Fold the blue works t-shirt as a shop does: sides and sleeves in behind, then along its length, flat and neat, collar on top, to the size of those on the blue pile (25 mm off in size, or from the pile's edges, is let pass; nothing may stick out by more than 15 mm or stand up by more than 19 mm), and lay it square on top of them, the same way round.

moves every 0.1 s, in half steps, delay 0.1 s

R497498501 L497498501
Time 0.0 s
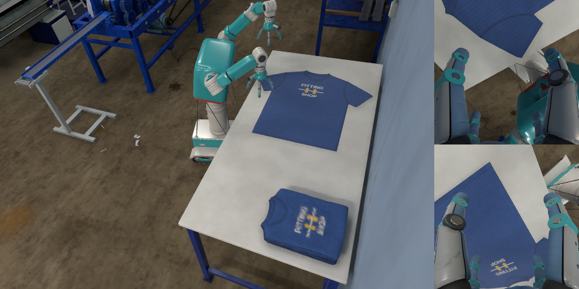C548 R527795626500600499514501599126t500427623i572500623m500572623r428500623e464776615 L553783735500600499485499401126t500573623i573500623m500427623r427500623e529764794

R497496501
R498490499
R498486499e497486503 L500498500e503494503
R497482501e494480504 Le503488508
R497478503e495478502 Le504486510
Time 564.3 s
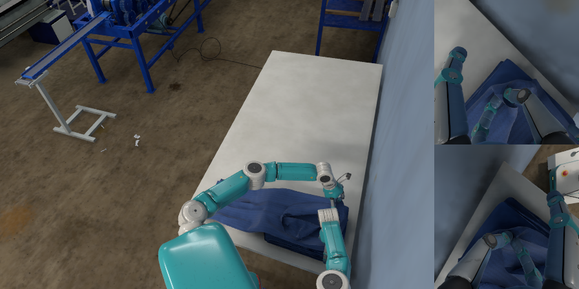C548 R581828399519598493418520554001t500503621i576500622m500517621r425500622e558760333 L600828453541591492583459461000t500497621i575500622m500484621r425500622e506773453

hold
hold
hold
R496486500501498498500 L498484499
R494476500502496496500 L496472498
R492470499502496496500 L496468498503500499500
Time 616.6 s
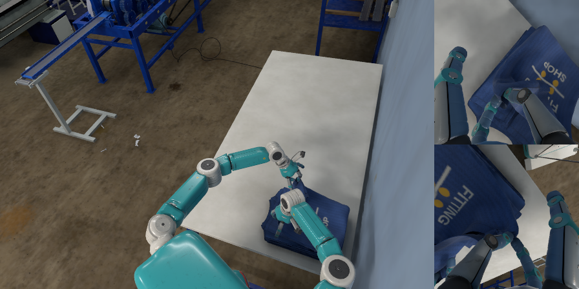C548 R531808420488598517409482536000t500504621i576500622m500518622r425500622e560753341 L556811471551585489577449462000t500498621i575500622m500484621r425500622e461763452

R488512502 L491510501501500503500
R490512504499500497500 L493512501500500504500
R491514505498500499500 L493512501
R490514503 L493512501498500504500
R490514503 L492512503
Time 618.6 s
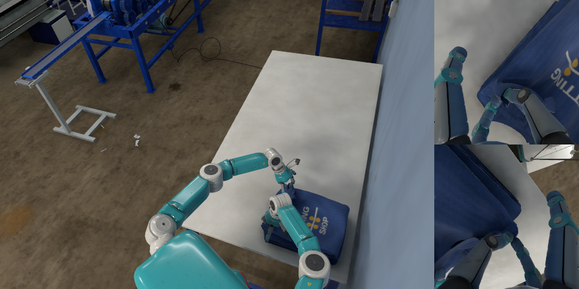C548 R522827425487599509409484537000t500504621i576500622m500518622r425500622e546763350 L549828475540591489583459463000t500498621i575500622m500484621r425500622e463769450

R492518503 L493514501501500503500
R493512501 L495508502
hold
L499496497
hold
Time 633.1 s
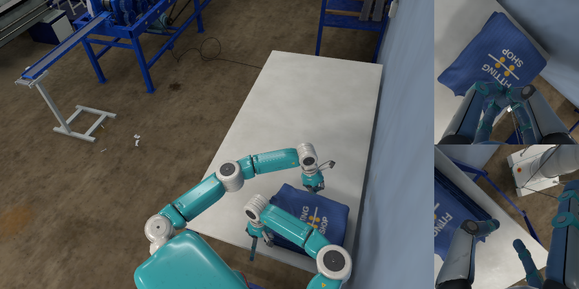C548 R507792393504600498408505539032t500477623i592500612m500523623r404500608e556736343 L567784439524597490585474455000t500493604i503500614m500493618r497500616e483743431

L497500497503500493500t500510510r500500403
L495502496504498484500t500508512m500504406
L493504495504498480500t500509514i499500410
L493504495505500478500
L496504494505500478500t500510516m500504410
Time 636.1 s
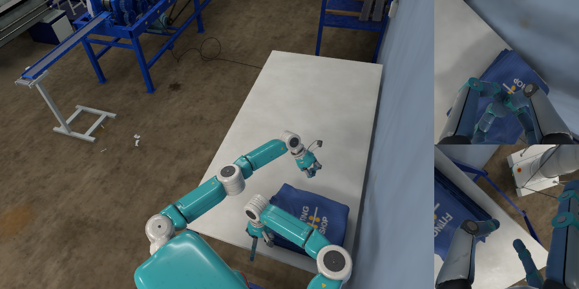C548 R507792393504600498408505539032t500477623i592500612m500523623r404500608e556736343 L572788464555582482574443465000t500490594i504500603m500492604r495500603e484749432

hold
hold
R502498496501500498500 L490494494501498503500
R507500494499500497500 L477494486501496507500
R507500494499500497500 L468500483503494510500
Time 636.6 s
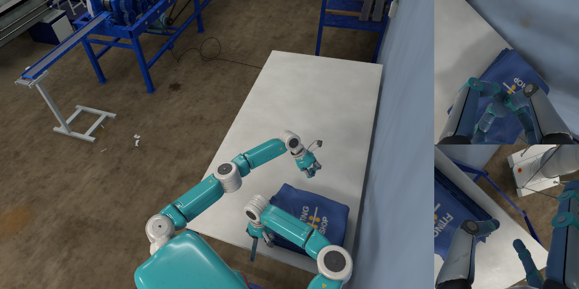C548 R508792393505600498408505539032t500477623i592500612m500523623r404500608e556736342 L571788463553583483576444466000t500490594i504500603m500492604r495500603e481749436

R510500491499500497500 L467498476504494512500
R515500489500500496500 L460496471503494514500
R515502489500498496500 L454496470504492517500m500507413
R515502491498498495500 L453498472504492517500m500505414
R515502489 L456496469504492517500
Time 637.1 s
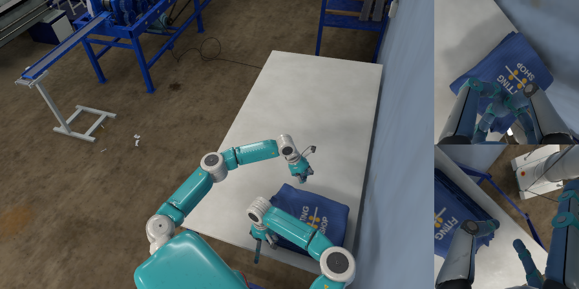C548 R511793391508600497408509538032t500477623i592500612m500523623r404500608e558735341 L560788457543590490584456469000t500490594i504500603m500492604r495500603e468749448

R515500489499500497500 L456496469504492517500
R515502489500500496500 L454496470504492517500
R515502489498500495500 L454496470504492517500
R513500490 L456496471504492517500
R513500490499500497500 L457496472504492517500
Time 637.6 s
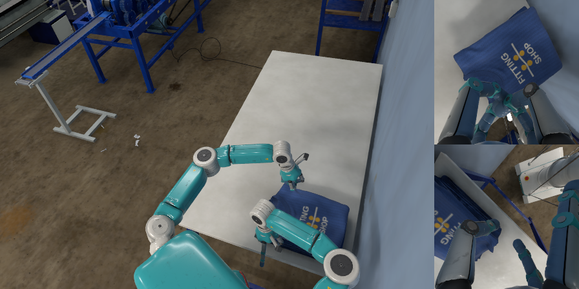C548 R516794388512599495408513538032t500477623i592500612m500523623r404500608e560735339 L548788449529596496592471475000t500490594i504500603m500492604r495500603e461745452

R512500492 L468496478503494514500
R504500495 L484496491
hold
hold
R498496499501500498500 L499496497
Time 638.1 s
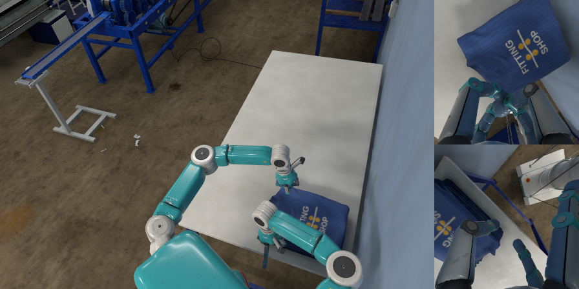C548 R518794387513599495408514538032t500477623i592500612m500523623r404500608e562735338 L543788446522598498595478478000t500490594i504500603m500492604r495500603e459743453

R496496498 L497496497 B500500499
R496496500 L494496500 B501500497
R494496500500498500500 L491498501500498500500 B501500494
R494498500e498508504 L491498501 B502500489
R490498498500498500500 L487496499500498500500 B502500485
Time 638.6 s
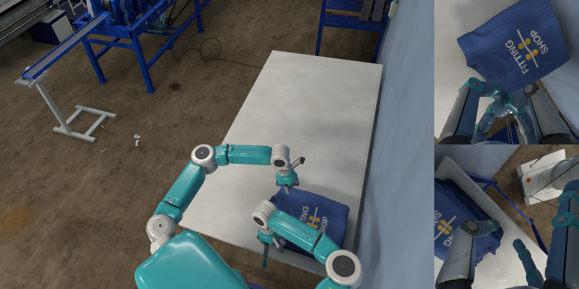C548 R518794387513599495409514538032t500477623i592500612m500523623r404500608e561735338 L543788446522598498595478478000t500490594i504500603m500492604r495500603e459742453

R489498500500498500500 L482496501500498500500 B503499483
R485496500500496500500 L476498505500496500500m500503413 B503498482
R483496504500494500500 L472498510500494500500 B504498481
R479496504500494500500 L465498512500492500500 B504497480
R478498506500494500500 L462498513500492500500 B504496480
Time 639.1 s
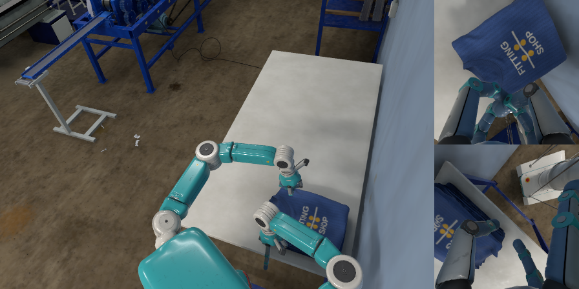C548 R520794386513599494410514541032t500477623i592500612m500523623r404500608e561736335 L546788444522598498594478475000t500490594i504500603m500492604r495500603e463742458

R475498507500492500500 L460496514500492500500 B504495479
R477498508500490500500 L460496514500492500500m500507413 B505494479
R477498508500492500500 L459498516500492500500m500505414 B505493480
R477498510500492500500 L461498516500492500500m500503413 B504492483
R473496508501490498500 L456496517500492500500 B504491481
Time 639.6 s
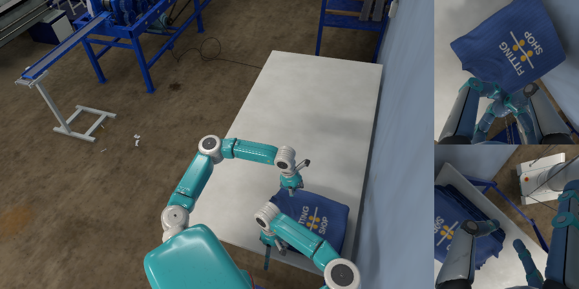C548 R520794385513599494410514541032t500477623i592500612m500523623r404500608e559736332 L547788443522598498594478475000t500490594i504500603m500492604r495500603e466742465

R476496505501492498500 L461496512500492500500m500505414 B505490480
R483498506500494500500 L468498511500494500500 B505489483
R486498507500494500500 L471498514500494500500m500503413 B505489487
R480498507500492500500 L468496515500492500500m500505414 B504488488
R481496505502494501500 L470496509500494500500 B503487491
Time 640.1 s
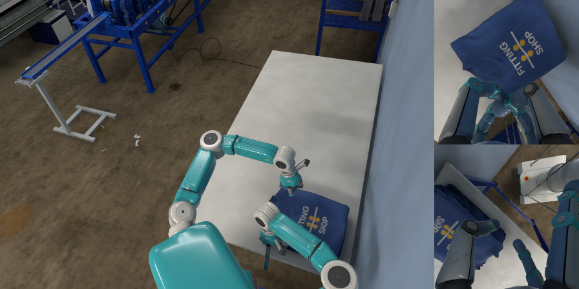C548 R520794386514599494410515541032t500477623i592500612m500523623r404500608e556735331 L546788444522597498594478475000t500490594i504500603m500492604r495500603e467741470

R486496503502496501500 L476496505500496500500m500503413 B503487492
R493498501500496500500 L485498505499496502500m500505414 B502487494
R495498502 L491500505
R493496501500498500500 L490498504500498500500m500503413
L493496501m500505414
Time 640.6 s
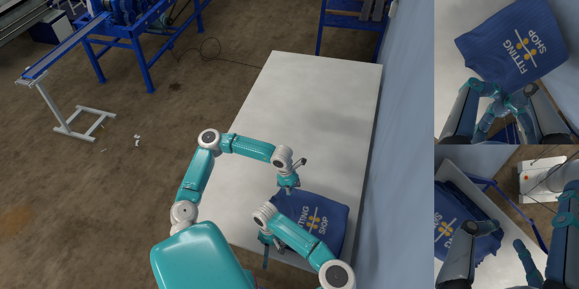C548 R518794386513599495409514539032t500477623i592500612m500523623r404500608e555736331 L544788445522598498595478477000t500490594i504500603m500492604r495500603e465741473

L497496501
R500498500 Lm500503413
Lm500505414
L496496498
Lm500503413
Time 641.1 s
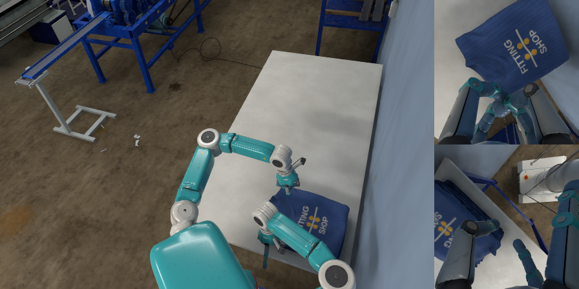C548 R518794386513599495409514539032t500477623i592500612m500523623r404500608e555736331 L543788445522598498595478477000t500490594i504500603m500492604r495500603e465740473

R497498501 Lm500505414
L497498501
R499498497 L498498499m500503413 B500500500
R499506497e501504498 L499506497m500505414e502520501
R499522497e498514499 L499522497e506544502
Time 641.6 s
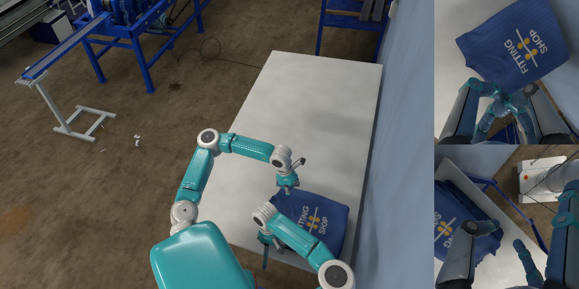C548 R518795386513599495409514539032t500477623i592500612m500523623r404500608e555736331 L543788445522598498595478477000t500490594i504500603m500492604r495500603e465741473

R500536500e498528499 L500538500m500503413e503560503
R500546500e499536502 L499546502m500505414e503566503
R498552499e501540503 L498552499e503568503
R498546499e501536503 L499546497m500503413e503558503
R498534499e501532503 L499534497m500505414e504546502
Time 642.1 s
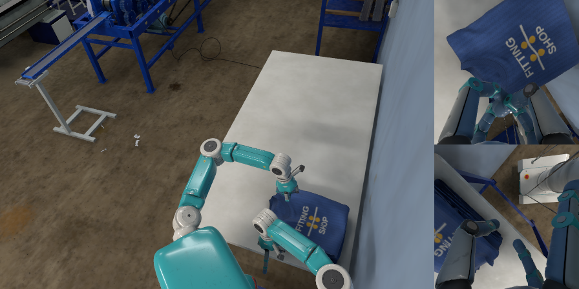C548 R518807386513599495409514539032t500477623i592500612m500523623r404500608e555744332 L543801445522598498595478477000t500490594i504500603m500492604r495500603e466756474

R498528499e500528500 L498526499m500504413e502538501
R498532499e500530500 L498532499m500503413e501544503
R498538499e502536501 L498538499m500505414e503554503
R498538499e501534503 L498538499m500503413e503554503
R498530499e499526502 L498530499m500507413e504548502
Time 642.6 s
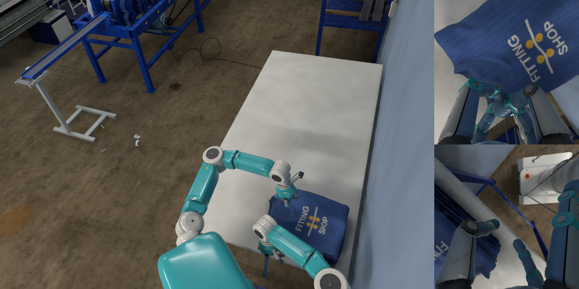C548 R518818387513599495409514539032t500477623i592500612m500523623r404500608e555753332 L543812445522598498595478477000t500490594i504500603m500492604r495500603e467770475

R498518499e498520499 L498516499m500505414e506542502
Re499508497 Lm500503413e503526499
Lm500505414
Lm500504413
Lm500503413
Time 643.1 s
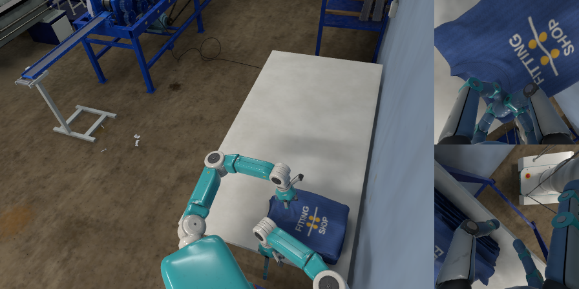C548 R518821387513599495409514539032t500477623i592500612m500523623r404500608e555756332 L543815445522598498595478477000t500490594i504500603m500492604r495500603e467778475

Lm500505414
L497500497m500503413
L488504487500498504500m500506414
L479510478499496508500m500505414
L478512476499494508500m500503413
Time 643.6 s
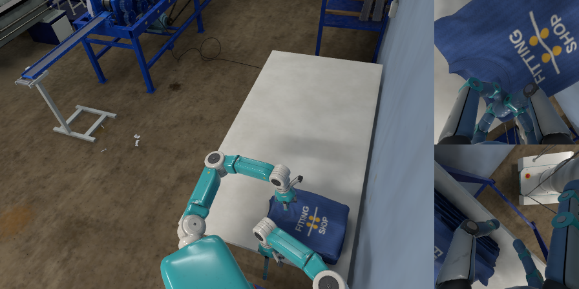C548 R518822387513599495409514539032t500477623i592500612m500523623r404500608e555757332 L542816443520598498596480478000t500490594i504500603m500492604r495500603e468778475

L477514478499494508500m500505414
L475514477501494509500m500503413
L476514475500494511500m500507413
L478512476498494510500m500505414
L478512476499496508500m500503413
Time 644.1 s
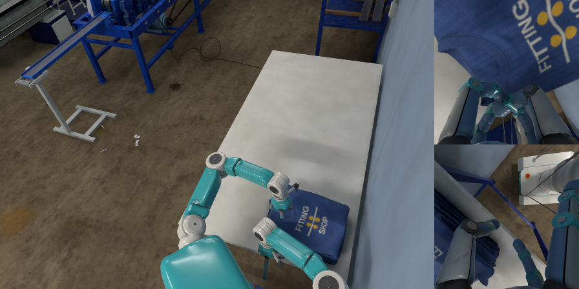C548 R518822387513599495409514539032t500477623i592500612m500523623r404500608e555757332 L536821437511599498598489484000t500490594i504500603m500492604r495500603e469779475

L476514475499496508500m500505414
L478514476499494508500m500504413
L483518482500496506500m500503413
L486522486m500505414
L487524488m500503413
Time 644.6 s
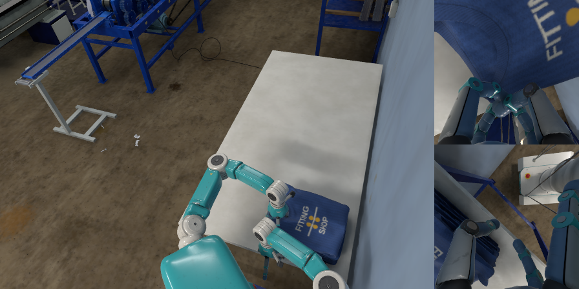C548 R518822387513599495409514539032t500477623i592500612m500523623r404500608e555757332 L530826431505600498599495487000t500490594i504500603m500492604r495500603e470781474

L489522489m500506414
L494512493m500505414
Lm500503413
Lm500505414
Lm500503413
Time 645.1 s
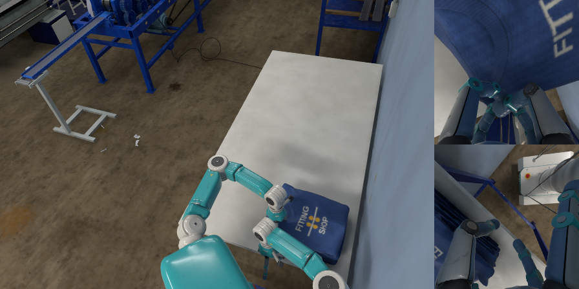C548 R518822387513599495409514539032t500477623i592500612m500523623r404500608e555757332 L529831429505600498599495487000t500490594i504500603m500492604r495500603e469784474

L498498499m500507413
L498502499m500505414
L498506499m500503413
L498508499m500505414
L498508499m500504413
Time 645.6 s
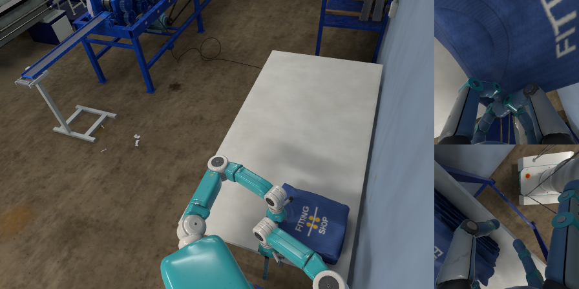C548 R518822387513599495409514539032t500477623i592500612m500523623r404500608e555757332 L529832430505600498599495487000t500490594i504500603m500492604r495500603e469785474

L500508500m500503413
L500508500m500505414
L498506499m500503413
L498506499m500506414
L498504499m500505414
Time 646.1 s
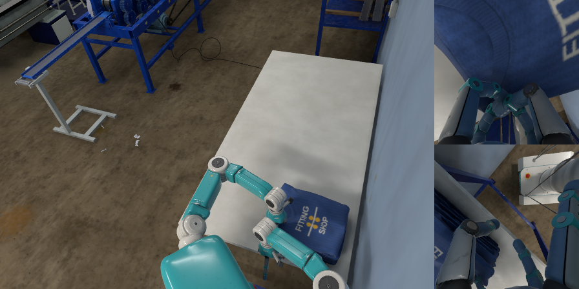C548 R518822387513599495409514539032t500477623i592500612m500523623r404500608e555757332 L529835430505600498599495487000t500490594i504500603m500492604r495500603e469786474

L498502499m500503413
L498502499m500505414
Lm500503413
L500500500m500507413
L500502500m500505414
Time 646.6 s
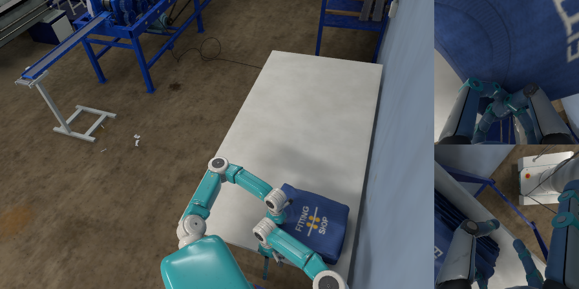C548 R518822387513599495409514539032t500477623i592500612m500523623r404500608e555757332 L529837430505600498599495487000t500490594i504500603m500492604r495500603e469787474

L498502499m500503413
L498500499m500505414
L498500499m500504413
L499500497m500503413
L499502497m500505414
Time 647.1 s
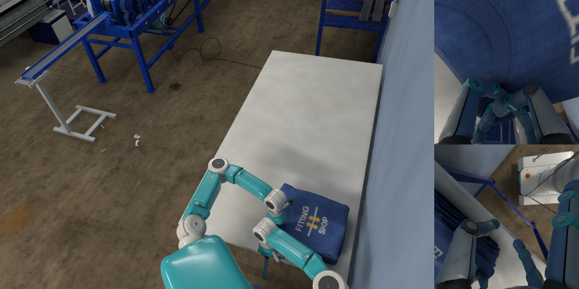C548 R518822387513599495409514539032t500477623i592500612m500523623r404500608e555757332 L529838430505600498599495487000t500490594i504500603m500492604r495500603e469788474

L498502499m500503413
Lm500506414
L498500499m500505414
L498502499m500503413
L498502499m500505414
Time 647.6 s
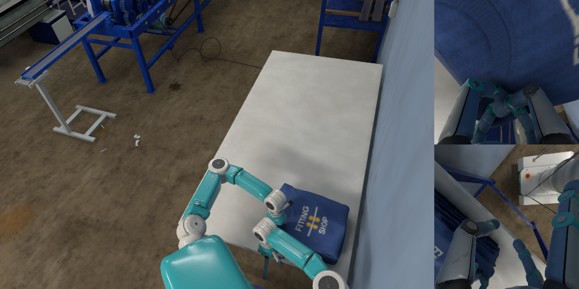C548 R518822387513599495409514539032t500477623i592500612m500523623r404500608e555757332 L529839429505600498599495487000t500490594i504500603m500492604r495500603e469788474

L500500500m500503413
L500500500m500507413
L498502499m500505414
L498502499m500503413
L498500499m500505414
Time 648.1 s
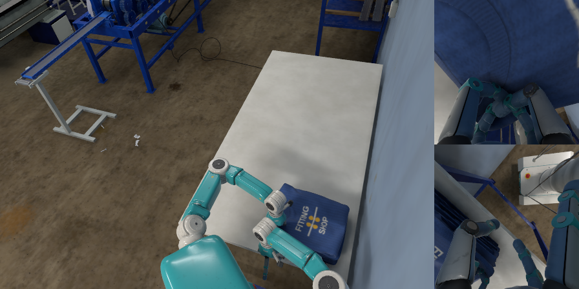C548 R518822387513599495409514539032t500477623i592500612m500523623r404500608e555757332 L529841430505600498599495487000t500490594i504500603m500492604r495500603e469789474

L498500499m500499410
L498502499i500500416m500495407
Li507500413m500489410
Li513500412m500486413r498500413
Li517500413m500487413r491500411
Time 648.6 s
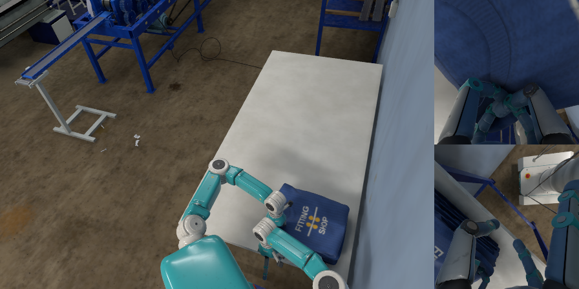C548 R518822387513599495409514539032t500477623i592500612m500523623r404500608e555757332 L529841430505600498599495487000t500490594i504500603m500492604r495500603e469790474

Li518500415m500485413r485500410
Lm500487413r483500413
Lm500485413
Lm500487413
Lm500485413
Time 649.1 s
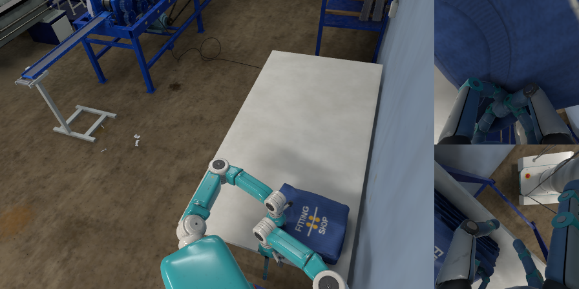C548 R518822387513599495409514539032t500477623i592500612m500523623r404500608e555757332 L529841430504600498599495487000t500490594i504500603m500492604r495500603e469790474

L499496497m500487412
Lm500486412
L498498495m500488411
L496498494m500487413r495500413
Lm500485413r495500412
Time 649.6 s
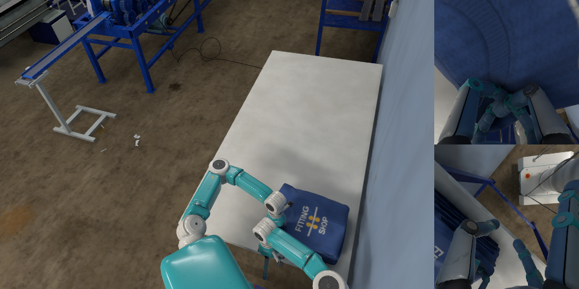C548 R518822387513599495409514539032t500477623i592500612m500523623r404500608e555757332 L529841429505600498599495487000t500490594i504500603m500492604r495500603e469790474

L498496495m500487413r488500411
L498496495m500485413r484500412
L496496494m500487413r490500412
Lm500485413r498500413
L497498497m500487413r500500414
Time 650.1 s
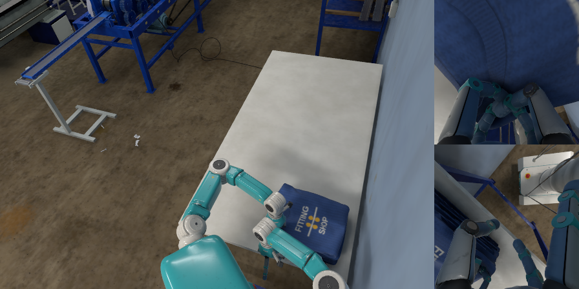C548 R518822387513599495409514539032t500477623i592500612m500523623r404500608e555757332 L528841428504600498599495487000t500490594i504500603m500492604r495500603e469790474

L498498495m500485413r501500414
L498498495m500487412
L498496495m500486412
L498496495m500488411
Lm500487413
